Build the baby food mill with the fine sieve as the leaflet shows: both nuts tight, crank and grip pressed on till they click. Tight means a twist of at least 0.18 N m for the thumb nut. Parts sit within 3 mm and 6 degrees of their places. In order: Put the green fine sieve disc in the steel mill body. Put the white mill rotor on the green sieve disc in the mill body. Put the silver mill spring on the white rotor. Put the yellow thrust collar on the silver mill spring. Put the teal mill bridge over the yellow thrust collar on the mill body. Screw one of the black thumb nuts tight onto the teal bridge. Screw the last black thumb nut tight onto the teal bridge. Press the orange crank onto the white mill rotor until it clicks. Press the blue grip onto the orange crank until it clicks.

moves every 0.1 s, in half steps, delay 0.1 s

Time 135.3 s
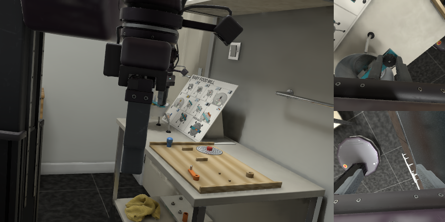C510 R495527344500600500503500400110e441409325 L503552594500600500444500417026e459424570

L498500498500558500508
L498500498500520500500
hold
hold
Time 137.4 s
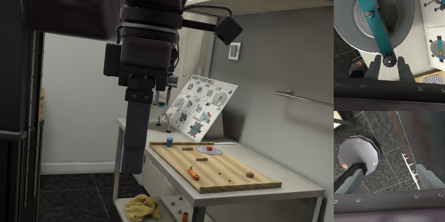C510 R495527344500600500503500400110e441409325 L503552593500600500600500496034e451432572

L498498498502394500500
L498498498500394500500
L500498498500394500500
L498500498500394500500
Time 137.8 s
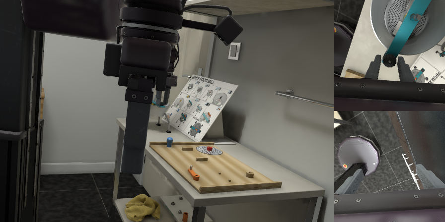C510 R495527344500600500503500400110e441409325 L503552593500600501571500570034e449434573

L500500498500394498500
L498498498500394500500
L498498498500396500500
L498498500500396500500
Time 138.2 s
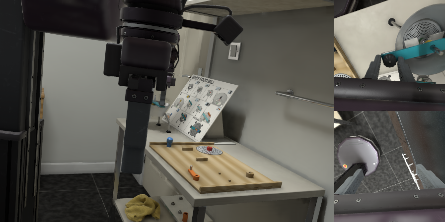C510 R495527344500600500503500400110e441409325 L503552593500600500487500599034e448436573

L500498500500402500500
L498498498500438500500
L498498498
hold
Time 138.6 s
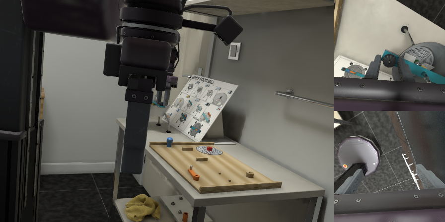C510 R495527344500600500503500400110e441409325 L503552593499600500429500570034e448437573

L498498498500500500466
hold
hold
hold
hold
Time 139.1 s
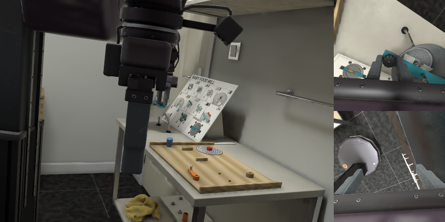C510 R495527344500600500503500400110e441409325 L503552593499600500428500569029e448437573

hold
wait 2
L500498498500542500500
L500498498500584500500
L500498498500598500500
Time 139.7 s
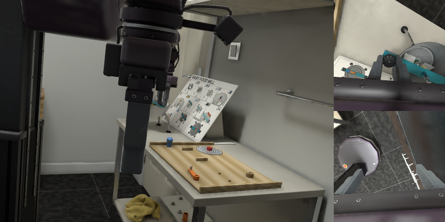C510 R495527344500600500503500400110e441409325 L503552593499600500437500578025e448437573

L500498498500598500500
L500498498500598500500
L500498498500598500500
L500498498500598498500
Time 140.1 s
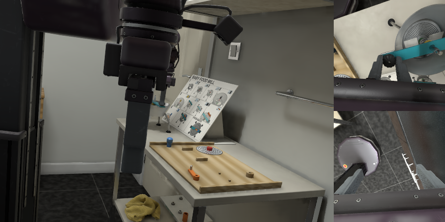C510 R495527344500600500503500400110e441409325 L503552594499600500498500600025e449435573

L500498498500598498500
L499498496500600500500
L499498496500600500500e500500500
L499500496500598500500
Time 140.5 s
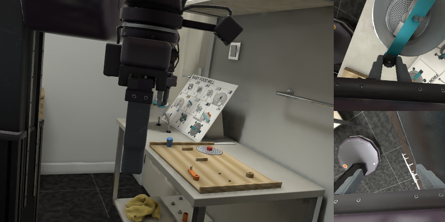C510 R495527344500600500503500400110e441409325 L503552594500600501574500567025e450434573

L497500497500592500500
L497500497500570500500
L497500497500546500500
L497500497500536500500
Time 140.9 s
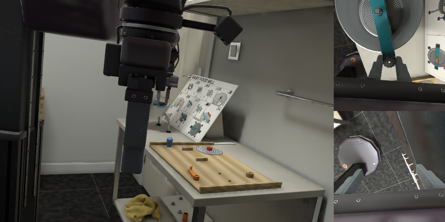C510 R495527344500600500503500400110e441409325 L503553594500600501600500507025e451433572

L497500497500532500500
L497500497500532498500
L497500497498532498500
L497500497498532500500
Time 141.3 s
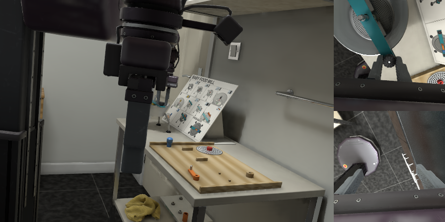C510 R495527344500600500503500400110e441409325 L503553594500600501598500481025e451432572

L497500497500532500500
L497500497500532500500
L497500497500532500500
L497500497500532500500
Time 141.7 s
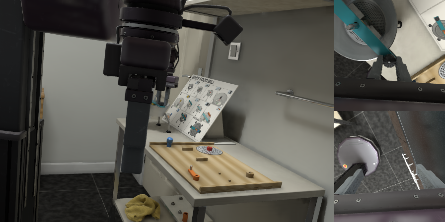C510 R495527344500600500503500400110e441409325 L503553594500600501590500457025e452431572

L497500497500536500500
L497500497500560500500
L497500497498586500500
L497500497498596500500
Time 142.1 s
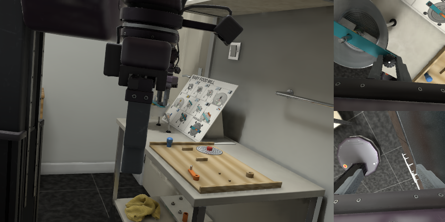C510 R495527344500600500503500400110e441409325 L503553594500600501571501429025e453430572

L497500497498592500500
L497500497498564500500
L497500497500532500500
L497500497500520500500
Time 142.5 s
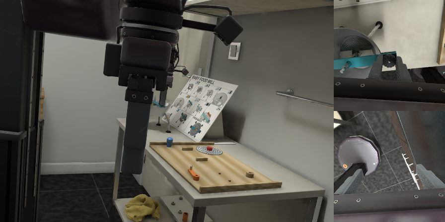C510 R495527344500600500503500400110e441409325 L503553594500600501518501402025e455428571

L495500497498518500500
L495500497500516500500
L497500497500516500500
L498500498500516500500
